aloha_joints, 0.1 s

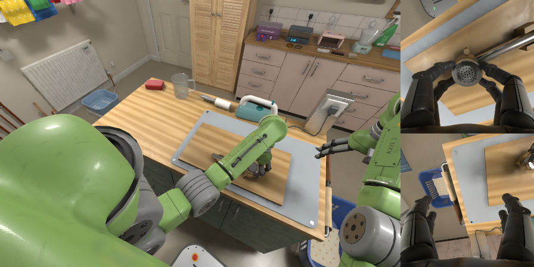R joints -3 27 72 18 113 157 25, 610 -169 235, 1 1 -100, 0 100 1, 126, tips 18 -74 147, 18 74 147, -18 74 147, -18 -74 147. L joints -16 -6 74 40 52 -138 -41, 520 78 79, 0 1 -100, 32 95 1, 44, tips 19 29 146, 18 -30 146, -18 -31 146, -18 31 146. Torso joints 752. Base. Camera 97 46 727, 52 39 -76, 60 -80 0
[-0.271, -0.103, 1.287, 0.698, 0.908, -2.407, -0.710, 0.35, 0.019, 0.029, 0.146, 0.018, -0.030, 0.146, -0.018, -0.031, 0.146, -0.018, 0.031, 0.146, -0.050, 0.468, 1.261, 0.313, 1.965, 2.744, 0.439, 1.00, 0.018, -0.074, 0.147, 0.018, 0.074, 0.147, -0.018, 0.074, 0.147, -0.018, -0.074, 0.147, 0.752, 0.000, 0.000, 0.000]

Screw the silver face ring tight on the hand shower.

[-0.271, -0.078, 1.215, 0.774, 0.945, -2.459, -1.143, 0.23, 0.019, 0.023, 0.145, 0.018, -0.020, 0.144, -0.018, -0.020, 0.144, -0.018, 0.019, 0.144, -0.050, 0.468, 1.261, 0.313, 1.965, 2.744, 0.439, 1.00, 0.018, -0.074, 0.147, 0.018, 0.074, 0.147, -0.018, 0.074, 0.147, -0.018, -0.074, 0.147, 0.752, 0.000, 0.000, 0.000]
